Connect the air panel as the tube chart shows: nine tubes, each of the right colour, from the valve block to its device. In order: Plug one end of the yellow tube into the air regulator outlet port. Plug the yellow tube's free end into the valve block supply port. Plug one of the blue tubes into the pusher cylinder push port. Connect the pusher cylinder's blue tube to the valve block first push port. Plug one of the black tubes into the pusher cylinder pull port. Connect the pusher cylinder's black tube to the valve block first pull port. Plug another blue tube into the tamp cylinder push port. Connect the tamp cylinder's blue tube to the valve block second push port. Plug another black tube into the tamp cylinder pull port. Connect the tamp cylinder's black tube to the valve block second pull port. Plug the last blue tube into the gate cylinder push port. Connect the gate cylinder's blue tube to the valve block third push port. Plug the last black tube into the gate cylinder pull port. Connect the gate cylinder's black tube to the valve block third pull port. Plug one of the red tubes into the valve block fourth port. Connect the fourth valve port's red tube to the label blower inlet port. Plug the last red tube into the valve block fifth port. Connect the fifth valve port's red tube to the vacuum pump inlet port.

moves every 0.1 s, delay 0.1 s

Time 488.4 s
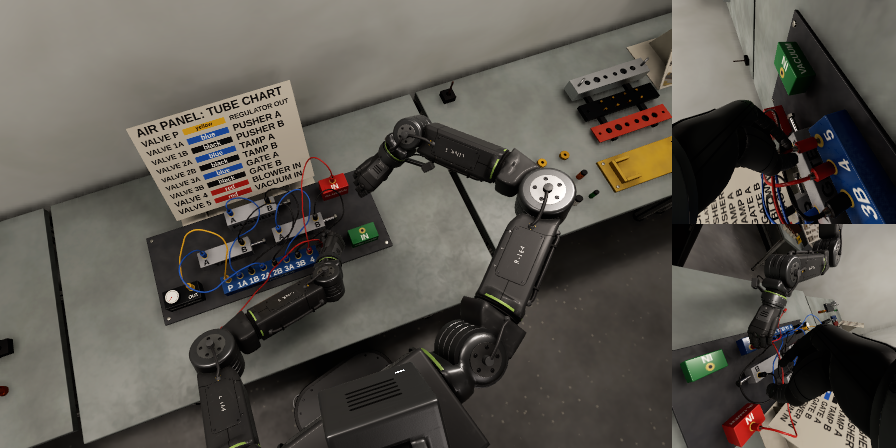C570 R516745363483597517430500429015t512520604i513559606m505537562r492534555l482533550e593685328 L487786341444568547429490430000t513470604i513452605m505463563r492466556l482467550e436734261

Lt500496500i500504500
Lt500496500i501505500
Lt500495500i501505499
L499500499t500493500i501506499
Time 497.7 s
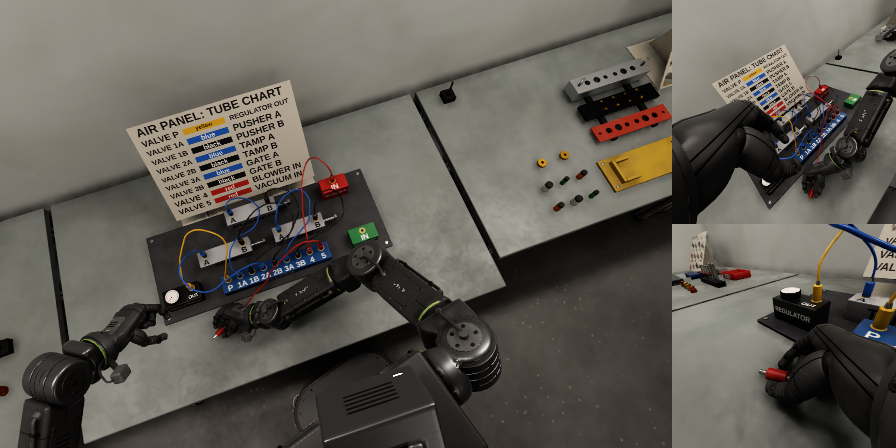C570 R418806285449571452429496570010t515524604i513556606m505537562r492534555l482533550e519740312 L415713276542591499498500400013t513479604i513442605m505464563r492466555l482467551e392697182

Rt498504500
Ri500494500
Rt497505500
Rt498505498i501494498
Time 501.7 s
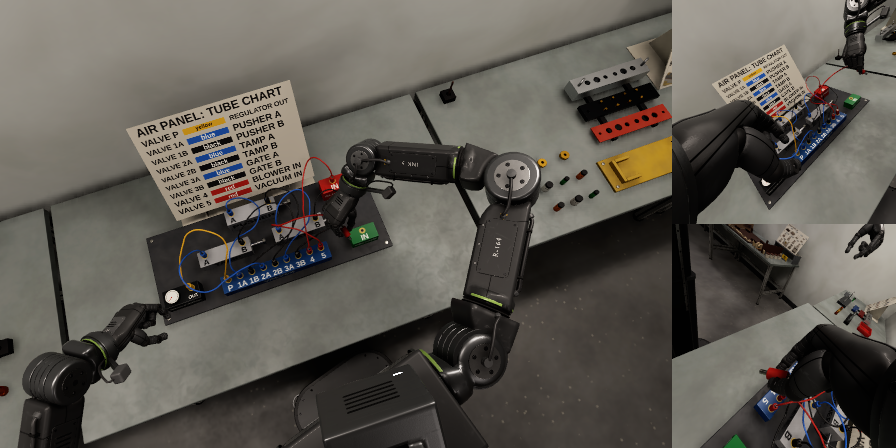C570 R505746338508599487425497434004t514527604i513549605m506538553r491536547l482536543e581682332 L415713276542591499498500400013t513479604i513442605m505464563r492466555l482467551e393697182

R529522526523487522500t502514495i502488495
R526529524522487523500t501510497i501492497
R523534522522488523500t501508498i501494498
R520540519521491525500t501507498m500499501r500500501
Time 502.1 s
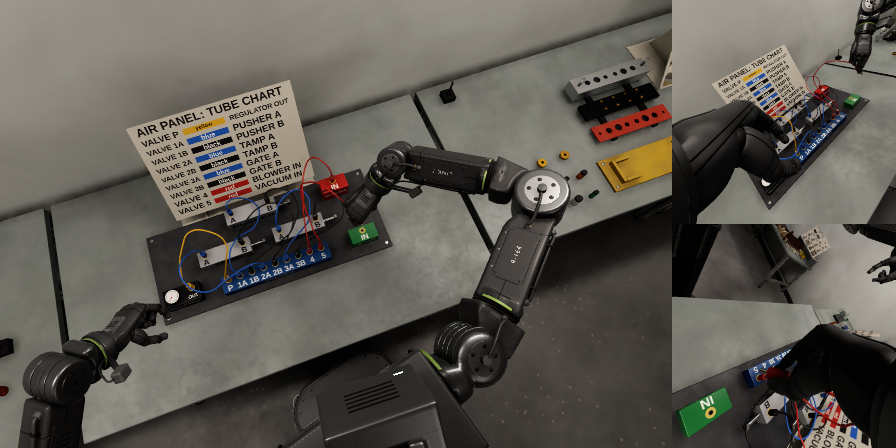C570 R513755348482598512437498423004t515527604i513550605m506538553r491536547l482536543e594689327 L415713277542591499498500400013t513479604i513442605m505464563r492466555l482467551e392697182

R517545516521493526500t501508498i501492498l501499501
R513551512521496526500t501510497i502490497l500499500
R510555508520498525500t501511497i502488496
R506554503517500521500t501513496i502487495m500501499r500500499
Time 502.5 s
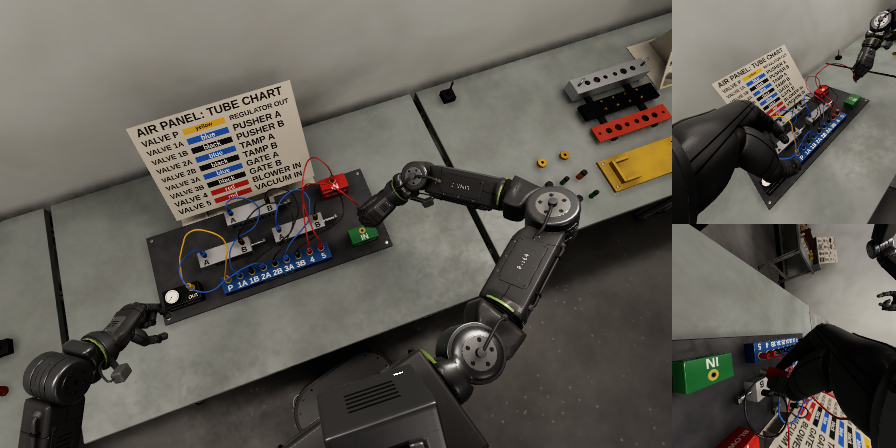C570 R516768353456585529442499418004t515527604i513550606m506537554r491536548l482535543e600696323 L415713277542591499498500400013t513479604i513442605m505464563r492466555l482467551e392697182

R503550500513501516500t501514495i502486494
R500540498t501515495i503485494
R499531497l501501500
R498518497t500515495
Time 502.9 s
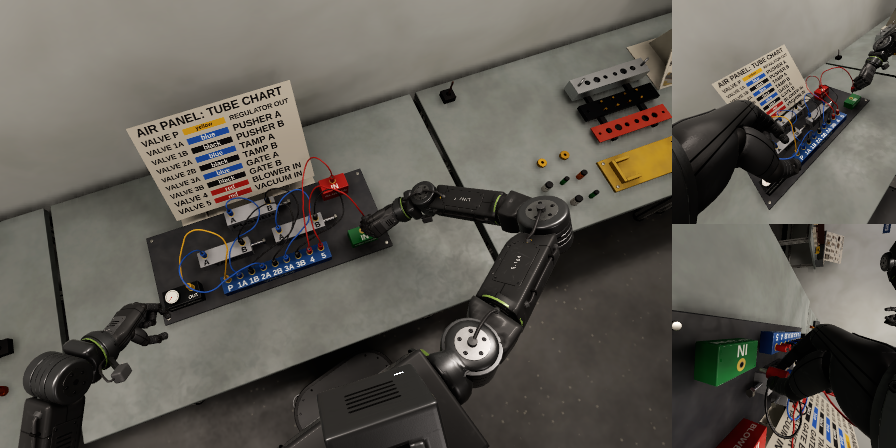C570 R517785353443571540442500418004t516527604i514549605m506538553r491536547l481535543e600705322 L415713277542591499498500400013t513479604i513442605m505464563r492466555l482467551e392697182

Rt500513496i501488496
Rt500508498i500492498
Rt500506498i500493498m500499501
Rt498507498i501492497r500500501l500499501
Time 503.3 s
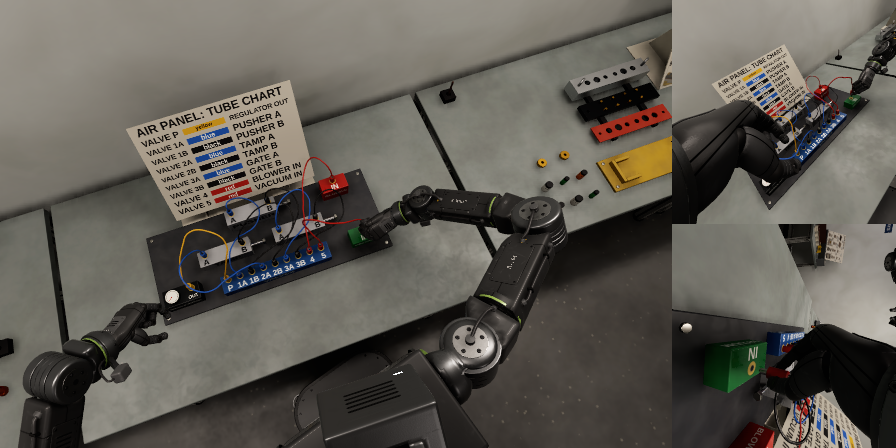C570 R516787353443571541442500418004t515527604i513550606m506538553r491536547l482535543e599706323 L415713277542591499498500400013t513479604i513442605m505464563r492466555l482467551e392697182

hold
R501500499500500501500m500500501
hold
R501499499
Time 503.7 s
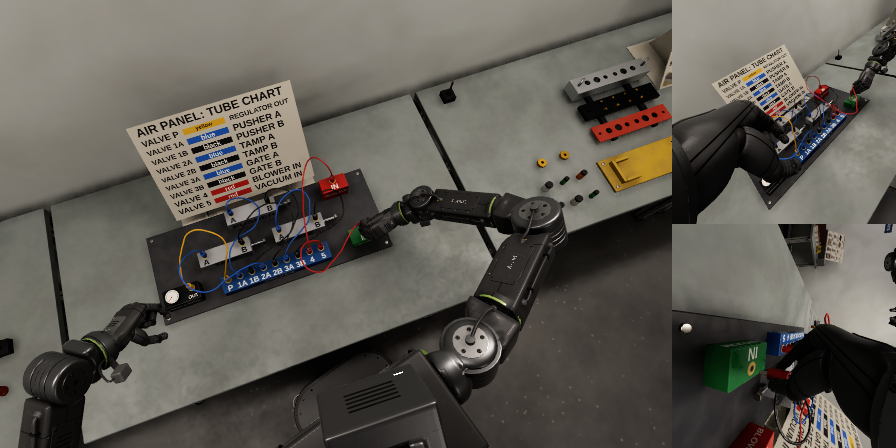C570 R516787353443571541442500418004t513527604i513550605m506537554r491536548l482534544e599706323 L415713277542591499498500400013t513479604i513442605m505464563r492466555l482467551e392697182

hold
hold
hold
hold
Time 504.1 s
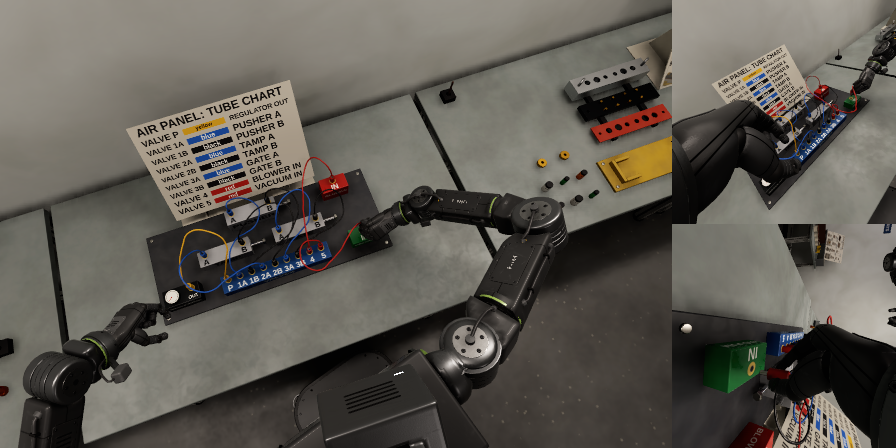C570 R516787353442571541442500418004t513527604i513550605m506537554r491536548l482534544e599706323 L415713277542591499498500400013t513479604i513442605m505464563r492466555l482467551e392697182

R500503499497500501500
R500507500495500502500
R500508500495500502500
R500507500
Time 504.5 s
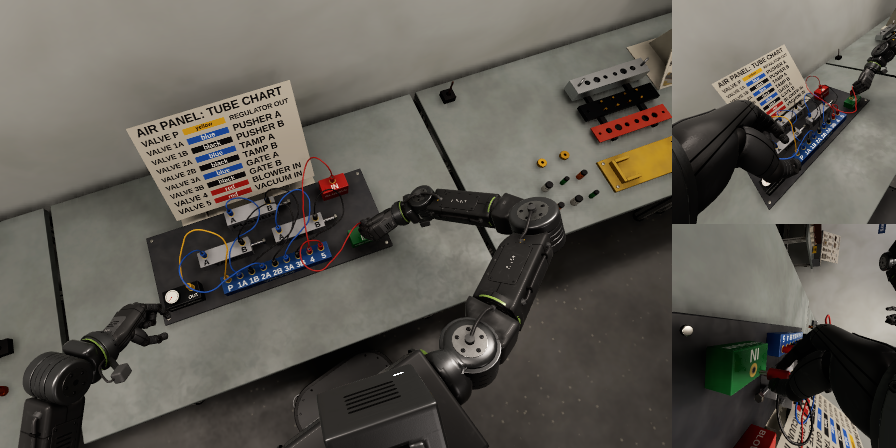C570 R516789353441572538442495419004t513527604i513550605m506537554r491536548l482534544e598708323 L415713277542591499498500400013t513479604i513442605m505464563r492466555l482467551e392697182

R500505499
R500505499
R501504498
R501504498
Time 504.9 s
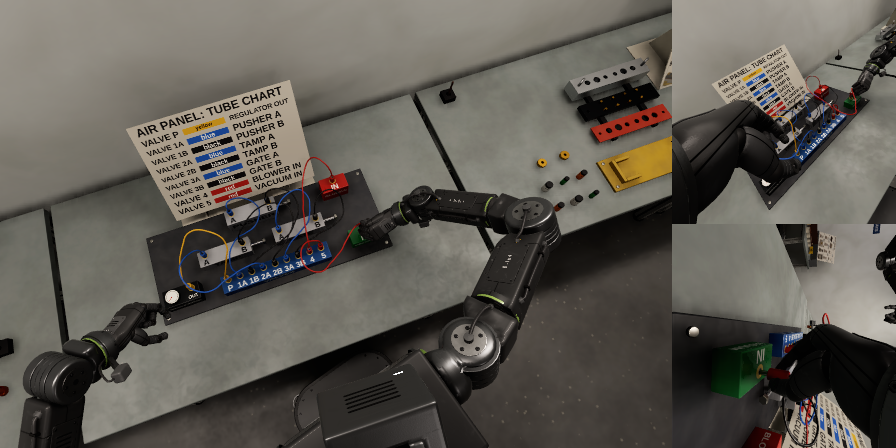C570 R516791353441572537442494419004t513527604i513550605m506537554r491536548l482534544e597709324 L415713277542591499498500400013t513479604i513442605m505464563r492466555l482467551e392697182

hold
hold
Rt502509497i502490497
Rt503511497i502489497
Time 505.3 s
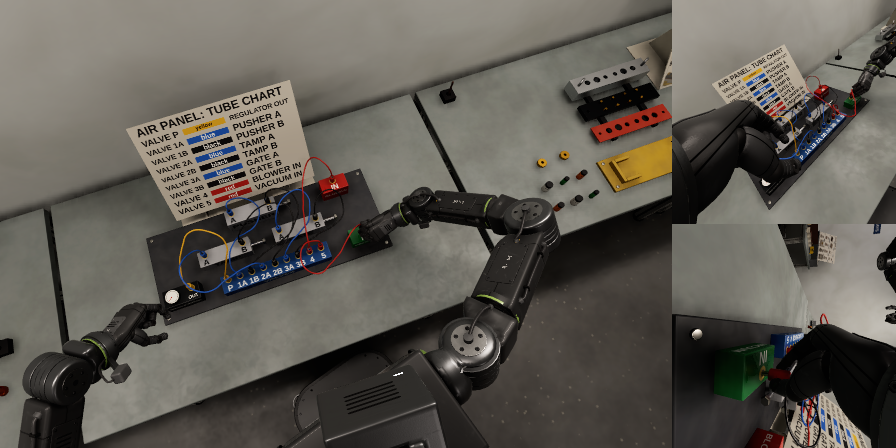C570 R516791353441572537442494419004t512527604i513550605m506537554r491536548l482534544e597710324 L415713276542591499498500400013t513479604i513442605m505464563r492466555l482467551e392697182

Rt503512497i502487496m500500499r500500499
Rt503513496i502485495l500501499
Rt503514496i503484494
Rt503515495i503483494
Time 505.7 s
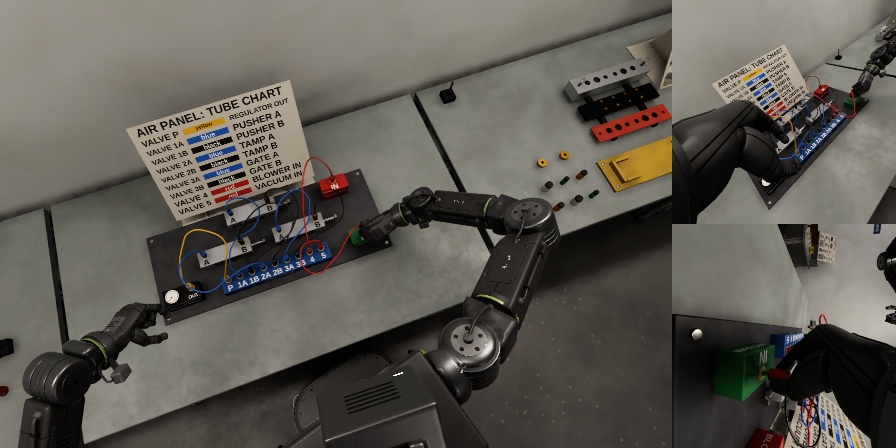C570 R516791353441572537442494418003t512527604i513550606m506537553r491536548l481535543e597710324 L415713276542591499498500400013t513479604i513442605m505464563r492466555l482467551e392697182

hold
hold
R501502501
R502502501
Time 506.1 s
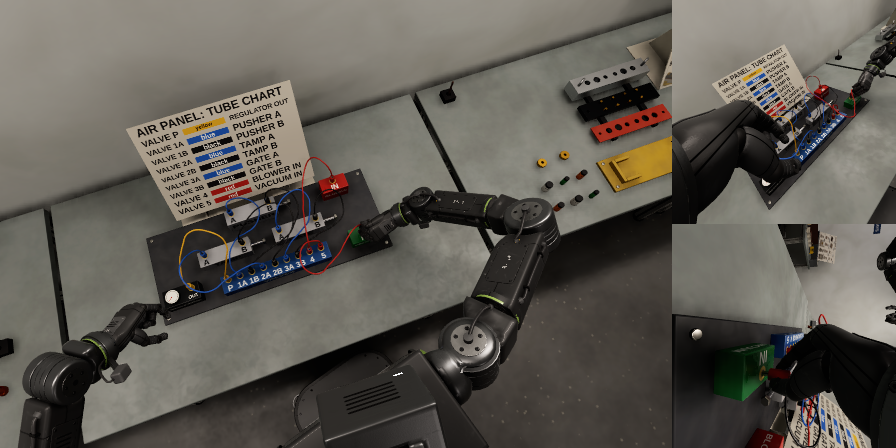C570 R516791353441572537442494418003t512528604i513550606m506537553r491536547l481535543e597710324 L415713276542591499498500400013t513479604i513442605m505464563r492466555l482467551e392697182

R502503501
R502503501
R501503501
hold
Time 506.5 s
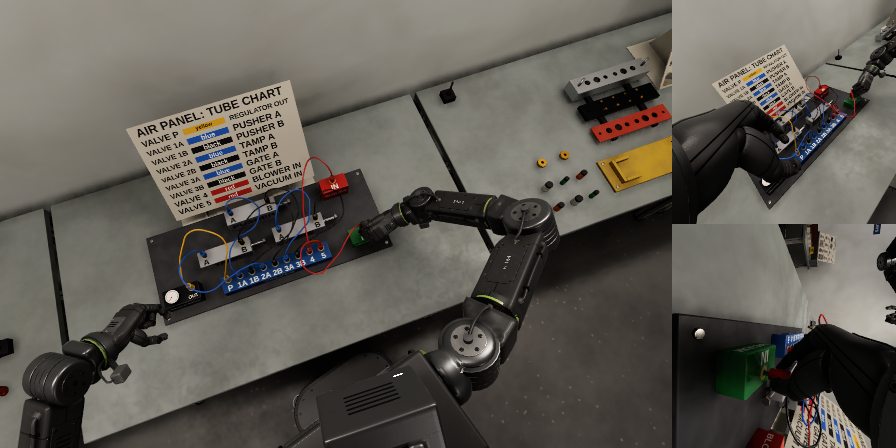C570 R516792353441571537442494418003t512528604i513550606m506537553r491536547l481535543e596710324 L415713276542591499498500400013t513479604i513442605m505464563r492466555l482467551e392697182

R501502500
hold
hold
hold
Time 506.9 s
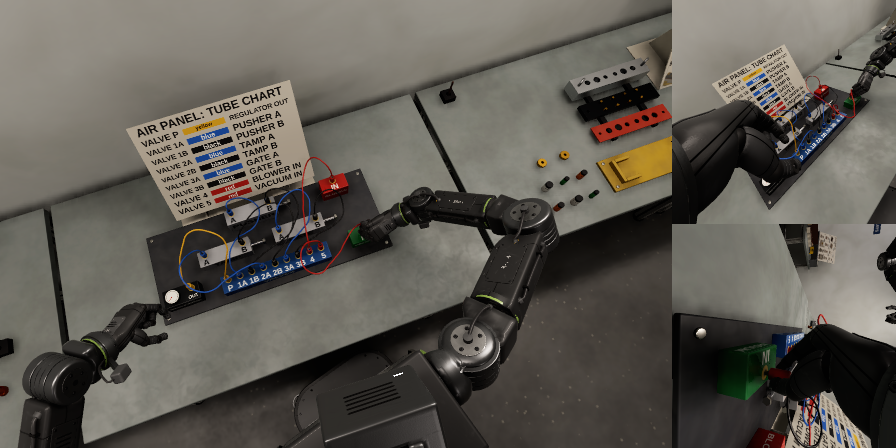C570 R516792353441571537442494418003t512528604i513550606m506537553r491536547l481535543e596710324 L415713276542591499498500400013t513479604i513442605m505464563r492466555l482467551e392697183

hold
R500500500
Rt503511497i502487495
R500499500t501504499i501496499
Rt500499500i500501500
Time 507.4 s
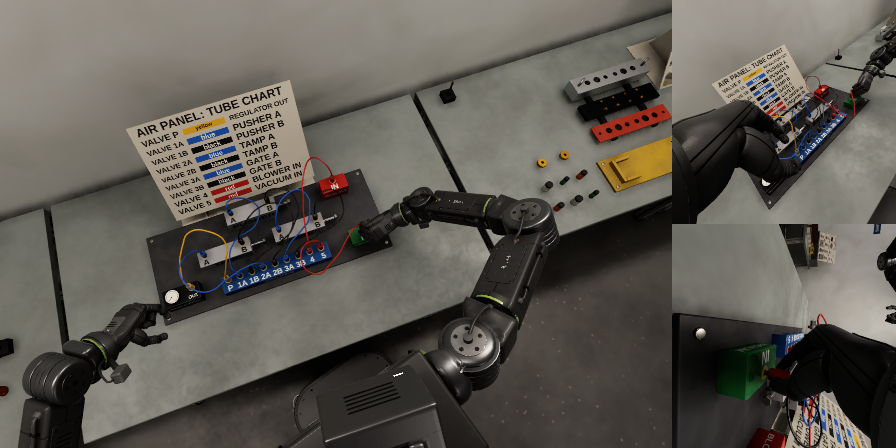C570 R516792353441572537442494418003t513528604i513550606m506537553r491536547l481535543e596710324 L415713276542591499498500400013t513479604i513442605m505464563r492466555l482467551e392697182

Ri500501500
Rt500498500i500502500
Rt500498500i500502500
Rt500494500i499507499m500500501r500499501l500500501
Rt500495500i499505499m500499504r500499504l500500502
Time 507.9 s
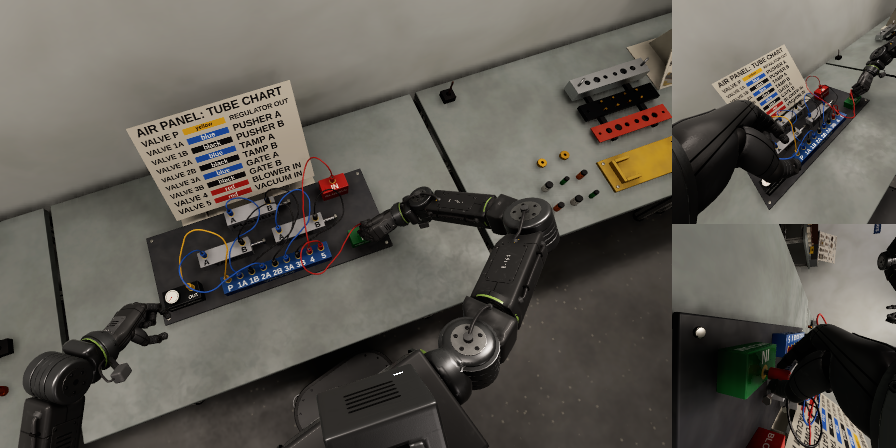C570 R516792353441572537442494419009t513524605i513554606m506537553r491536547l481535543e596710324 L415713277542591499498500400013t513479604i513442605m505464563r492466555l482467551e392697182

Rt500498500r500499503l500499503
Rm500499506r500499506l501498505
R500499499i500499500l501499503
R500494499m499500504r500499504l500500502
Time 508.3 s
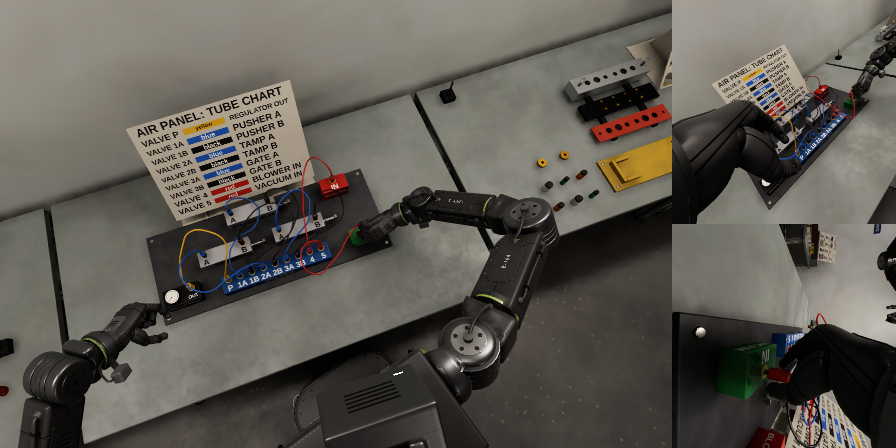C570 R516792353441572537442494419012t513522605i512558605m506536559r491534553l482534547e596710324 L415713277542591499498500400013t513479604i513442605m505464563r492466555l482467551e392697182

R500489499m499501503r500500502l500500501
R500484499m500500502l500500501
R500483499m500501502
R500487499
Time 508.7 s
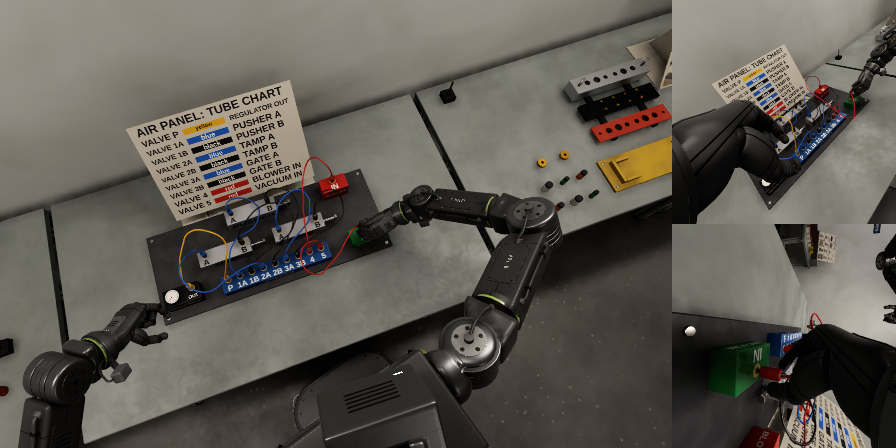C570 R516788353441572537442495419012t513522605i512557605m505536562r491534555l482534549e598708323 L415713277542591499498500400013t513479604i513442605m505464563r492466555l482467551e392697182

Rl500500501
R501498499
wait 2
Rl501499501
hold
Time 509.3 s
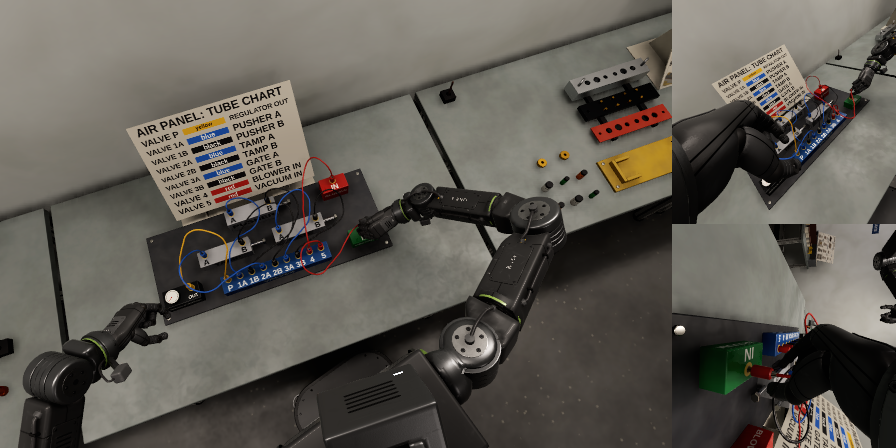C570 R516786353441572537442494419012t513522605i512557605m505537563r492534555l482533550e599707323 L415713277542591499498500400013t513479604i513442605m505464563r492466555l482467551e392697182

R500499498
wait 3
R500499500t500502500i500497500
Rt501509498i502491498m500500498r500500499l500500499
Rt500505500i501495500m500500499r500500501l500500499
Rt500504500i500496500m500499500l501500500
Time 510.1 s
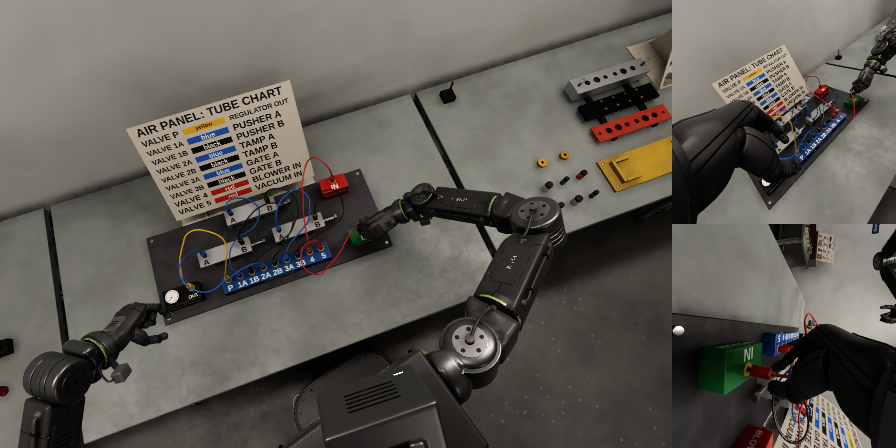C570 R516786353441572537442494419003t513528604i514551604m505537561r492534555l482533550e599707323 L415713277542591499498500400013t513479604i513442605m505464563r492466555l482467551e392697182

Rt499501501i499499501m500500501r500500501l500500501
Rt500503500i500496500
Rt500504500i501495500
Rt500505500i501495500
Rt500504500i501495500
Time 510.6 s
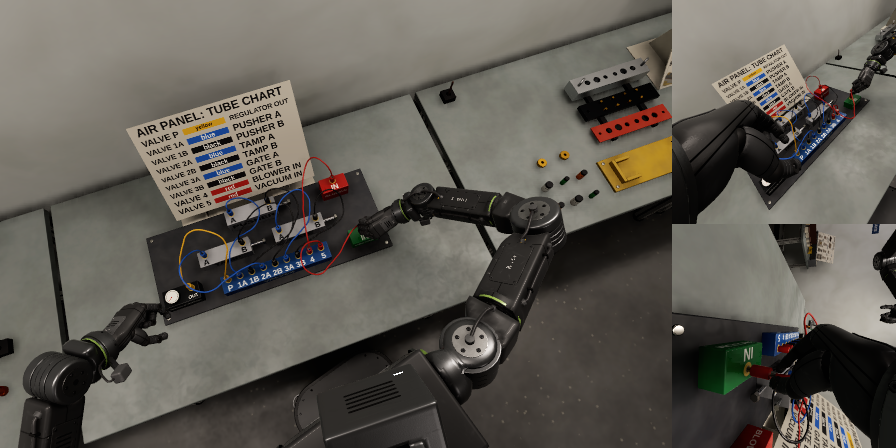C570 R516786353441572537442494419000t513530604i513548605m505537562r492534556l482533550e599707323 L415713277542591499498500400013t513479604i513442605m505464563r492466555l482467551e392697182

Rt500504500i501495500
Rt500505500i501494499
Rt500506500i501494498
Rt500508499i500496499
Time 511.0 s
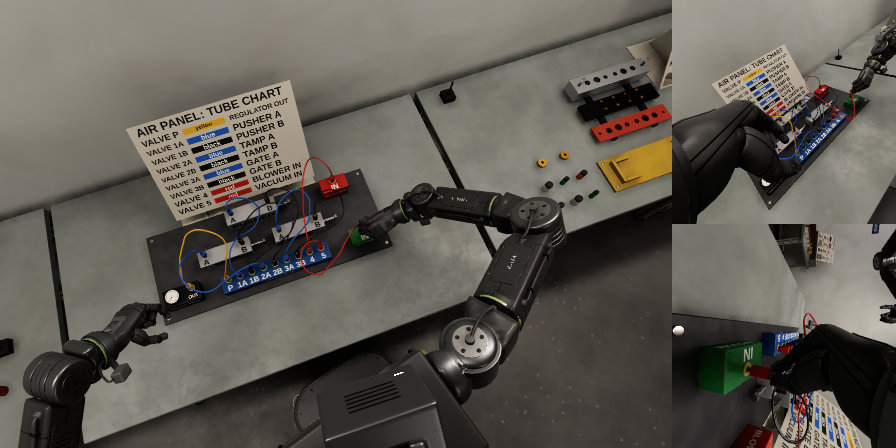C570 R516786353441572537442494419000t513532605i514545606m505537562r492534556l482533551e599707323 L415713276542591499498500400013t513479604i513442605m505464563r492466555l482467551e392697182

Rt500510496i501489496r500500499l500500499
Rt502519492i503479491m500500497r500500497l501500498
Rt504527486i506470485
Rt504529486i506471485l501500498
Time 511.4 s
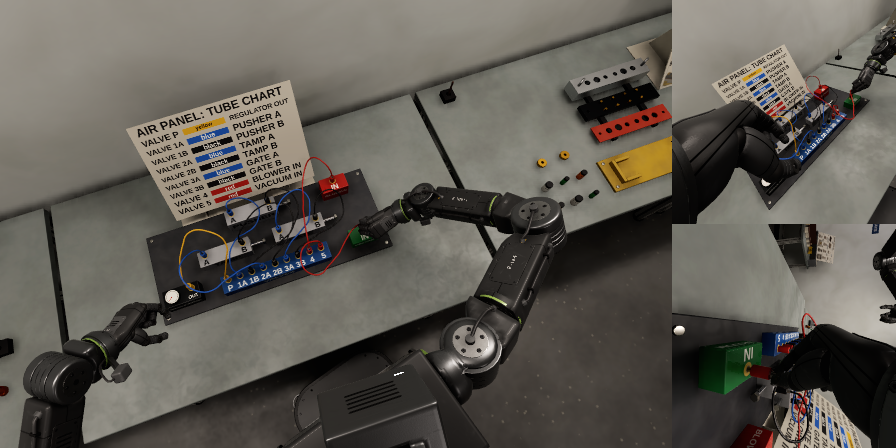C570 R516786353441572537442494419000t512533605i514545606m505537561r492534554l482533549e599707323 L415713277542591499498500400013t513479604i513442605m505464563r492466555l482467551e392697182

Rm500500497r500500498l501500498
R501502500r500500498
R501505500m500500497r500500498l500500498
R501506500m500500497r500500498l500500498
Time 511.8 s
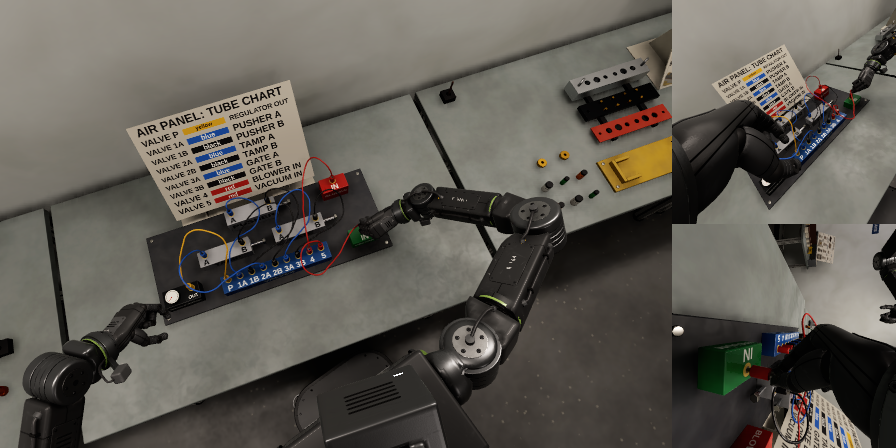C570 R516786353441572537442494419000t512532606i514543606m505537558r492534552l483533547e599707323 L415713276542591499498500400013t513479604i513442605m505464563r492466555l482467551e392697182

R501507500r500500498
R501507501m500500498r500500498l500500498
R502508501m500500498r500500498e494502504
R502509501t507525488i505477486r500501498l500501498
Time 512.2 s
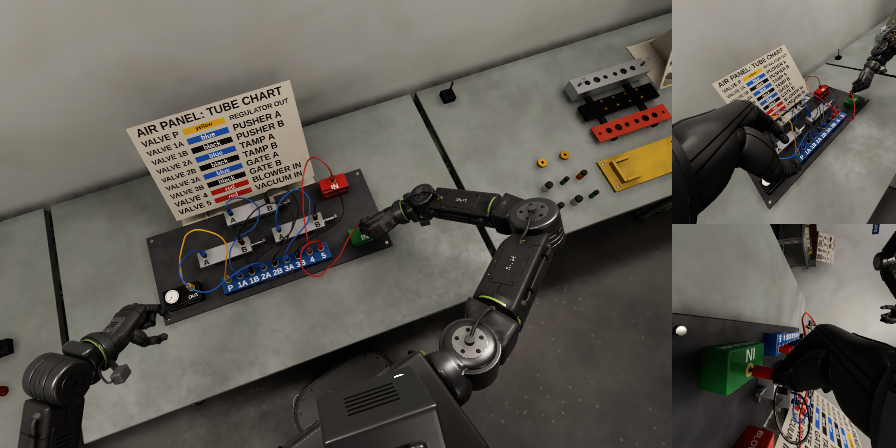C570 R516787353440571537442494418000t509538604i515538604m505537555r492533550l482533545e598707323 L415713276542591499498500400013t513479604i513442605m505464563r492466555l482467551e392697183

R502510501t507524488m500501498
R502511502r500501499
R502512501t508524489r500501499l500501499
hold
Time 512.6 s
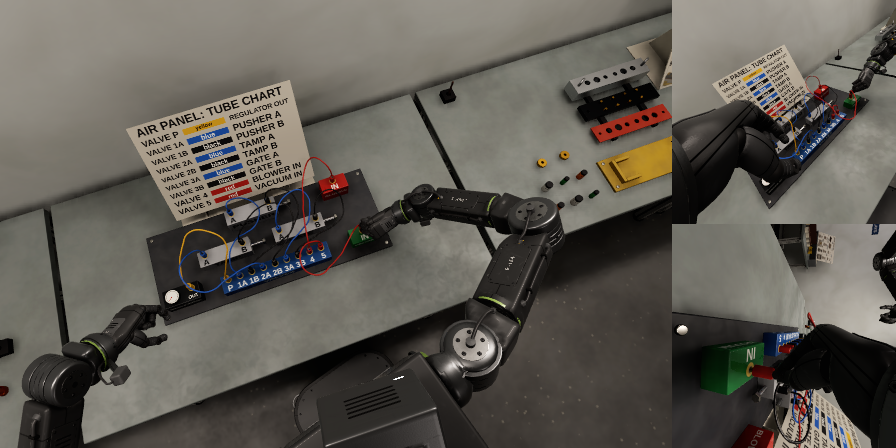C570 R516787353440571537442494418000t507541603i515537604m505538553r492534548l482534543e597707324 L415713276542591500498500400013t513479604i513442605m505464563r492466555l482467551e392697183

hold
Rt508523489r499501499
hold
hold
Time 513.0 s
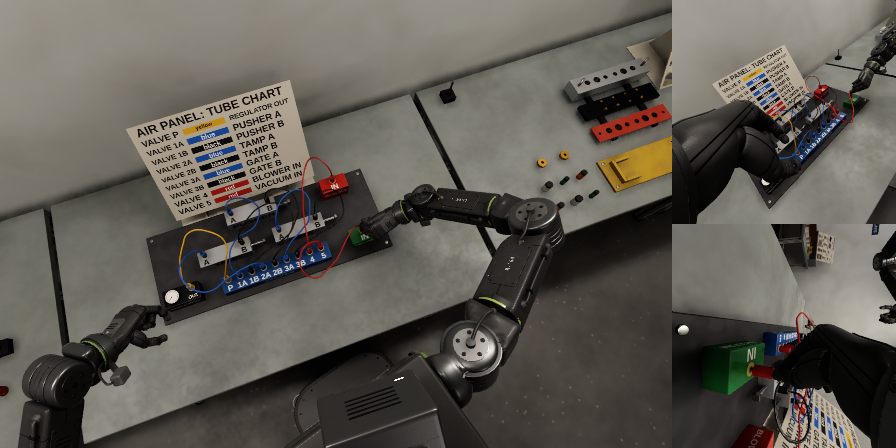C570 R516787353440571538442494418000t507541603i515538604m505538553r492535547l482535543e598707323 L415713276542591500498500400013t513479604i513442605m505464563r492466555l482467551e392697183

Rr500501500
hold
hold
hold
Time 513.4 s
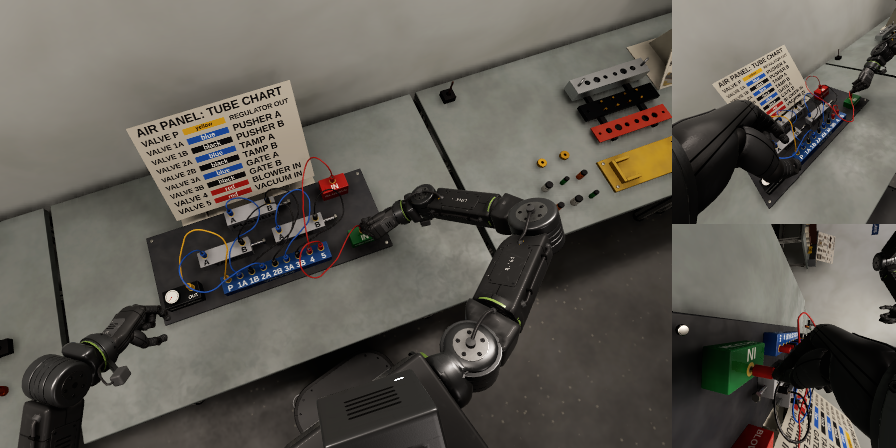C570 R516787353440570538442494418000t507541603i515538604m505538553r491536547l482535543e598707323 L415713276542591500498500400013t513479604i513442605m505464563r492466555l482467551e392697183

hold
hold
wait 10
R503511502
R504511502
